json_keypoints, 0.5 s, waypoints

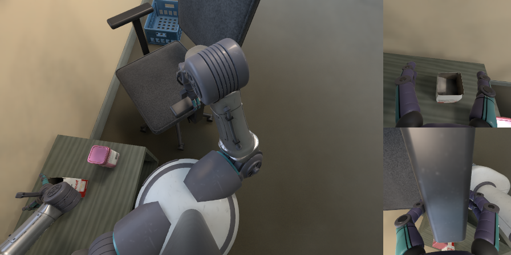R 287 -226 246, -1 0 -100, -100 3 1, 54, tips 0 -34 96, 8 31 97, -8 31 97. L 324 360 244, 59 65 -47, 74 -67 0, 83, tips 0 50 96, 8 -49 97, -8 -49 97. Camera 26 -34 814, 29 -22 -93, -60 -80 0
{"right": {"points": [287.6, -226.7, 366.4, 323.5, -227.5, 246.1, 249.8, -225.1, 246.6], "thumb": [0.0, -33.8, 95.8], "index": [7.6, 31.3, 96.7], "middle": [-7.6, 31.2, 96.7]}, "left": {"points": [252.6, 281.4, 300.9, 362.0, 324.8, 244.2, 285.8, 394.4, 244.3], "thumb": [0.0, 50.0, 96.0], "index": [7.6, -49.3, 96.7], "middle": [-7.6, -49.3, 96.7]}}

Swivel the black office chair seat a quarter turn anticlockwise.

{"right": {"points": [281.1, -284.7, 366.4, 310.1, -279.2, 246.3, 251.5, -289.4, 246.4], "thumb": [0.0, 3.1, 83.8], "index": [7.6, 0.3, 88.7], "middle": [-7.6, 0.1, 87.7]}, "left": {"points": [252.2, 281.1, 301.1, 361.6, 324.5, 244.4, 285.4, 394.1, 244.5]}}
